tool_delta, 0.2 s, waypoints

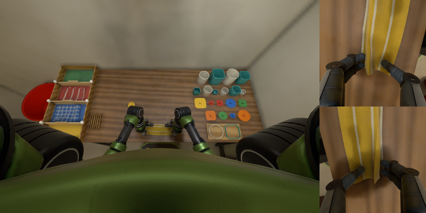R 95 937 195, -17 98 14, 1 -14 99, 34, tips 0 -26 146, 12 25 147, -12 25 147. L -103 937 199, 17 98 14, 0 14 -99, 35, tips 0 27 146, 12 -25 146, -12 -25 146. Base. Head 0 69. Camera 963, 0 93 36, 100 0 0

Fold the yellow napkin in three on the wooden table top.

R500509500500500500500i500501500m500501500 L501491499t500501500i500500500m500499500 B500500500 E500500
